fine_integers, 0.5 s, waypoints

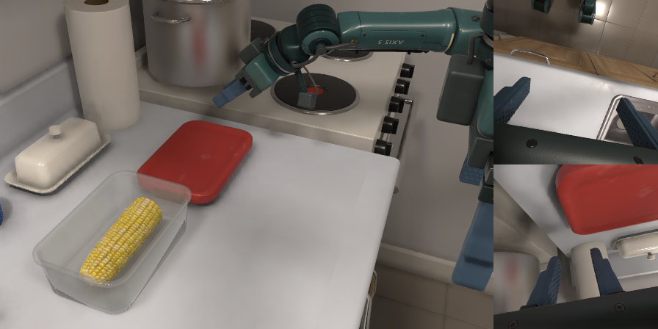R 711 -301 95, 73 -1 -68, 0 100 -1, 38. L 334 113 270, 0 0 -100, 0 100 0, 110. Camera 393 441 511, 28 -77 -58, -93 -36 3
71127,-30070,9459,-43,23189,-176,3787,33427,11260,26996,-8,31413,-14,11000

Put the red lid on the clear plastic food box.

71589,-29639,3137,-90,22637,-64,3786,33412,11275,27001,-9,31415,-14,11000
